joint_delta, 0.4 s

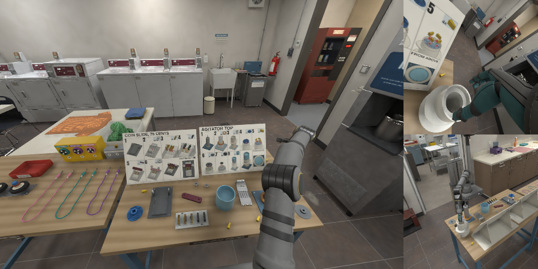R joints 20 49 -36 56 37 46 -17, 564 -371 201, 0 0 -100, 80 -60 0, 69, tips 13 -1 105, 18 82 106, 3 78 105. Torso joints 527. Base. Camera 28 148 718, 82 -9 -56, -11 -99 0

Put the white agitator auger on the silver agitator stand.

R502506504501502492498493t500501500i500498499m500499500 B500500500
